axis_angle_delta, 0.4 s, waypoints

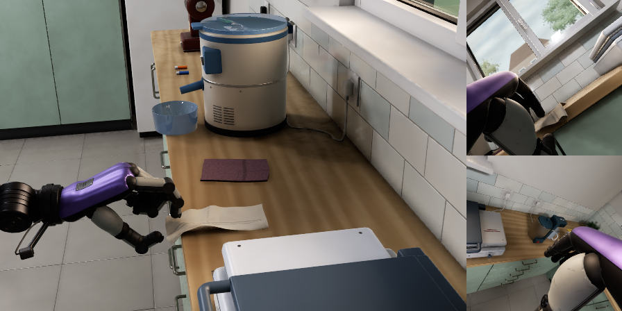R 657 92 1326, 0 0 -100, 100 0 0, 168, tips 26 -19 216, 37 182 218, 7 183 219, -22 184 213, -49 181 180. L 298 777 873, 57 54 -62, -45 -42 -79, 26, tips 28 -45 196, 29 -118 198, 11 -76 130, -17 -71 116, -37 -69 104. Camera 1119 -78 1556, -55 73 -40, 81 59 -3

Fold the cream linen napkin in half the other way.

right position: 0.0 0.0 0.0; rotation: 0.46 -0.89 0.03 0.1
left position: 1.8 1.7 0.8; rotation: -0.61 0.74 0.29 2.0; gripper: 2.6; thumb: 0.0 0.0 0.0; index: -0.1 0.0 0.0; middle: 0.0 0.0 0.0; ring: 0.0 0.0 0.0; little: 0.1 0.0 0.1
